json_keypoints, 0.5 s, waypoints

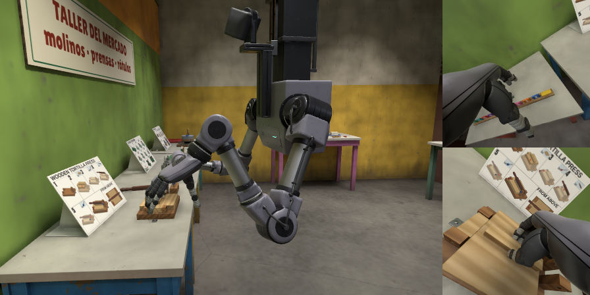R 509 -431 74, 1 3 -100, 99 -12 0, 19, tips 16 31 124, 22 65 125, 5 65 125, -12 43 55, -28 40 51. L 464 308 302, 4 -1 -100, -100 0 -4, 96, tips 15 12 123, 26 -106 124, 5 -106 125, -16 -106 122, -40 -102 103. Base. Camera 490 1005 566, -21 -96 -17, -98 22 -1
{"right": {"points": [508.5, -435.0, 193.5, 489.9, -429.1, 73.4, 528.9, -433.9, 73.6], "thumb": [15.7, 30.7, 124.0], "index": [22.1, 65.4, 125.5], "middle": [5.0, 64.6, 125.0], "ring": [-11.8, 43.2, 55.4], "little": [-27.8, 40.2, 50.8]}, "left": {"points": [459.4, 308.9, 421.7, 405.7, 308.1, 299.7, 521.6, 307.9, 303.8], "thumb": [15.1, 12.1, 123.1], "index": [25.9, -105.6, 124.4], "middle": [5.0, -106.4, 125.3], "ring": [-16.1, -106.4, 121.7], "little": [-39.7, -102.1, 103.1]}, "base": [0.0, 0.0, 0.000]}

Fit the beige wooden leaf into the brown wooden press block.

{"right": {"points": [509.2, -434.1, 192.2, 497.1, -429.2, 72.2, 523.7, -432.5, 72.4], "thumb": [16.5, 30.4, 124.0], "index": [22.1, 66.2, 125.4], "middle": [5.0, 65.5, 125.0], "ring": [-11.6, 42.7, 55.8], "little": [-27.4, 39.8, 51.2]}, "left": {"points": [459.9, 308.9, 421.8, 406.0, 308.0, 299.9, 522.0, 307.5, 303.9], "thumb": [15.0, 11.9, 123.1], "index": [25.9, -105.4, 124.4], "middle": [5.0, -106.2, 125.3], "little": [-39.7, -102.0, 103.2]}}
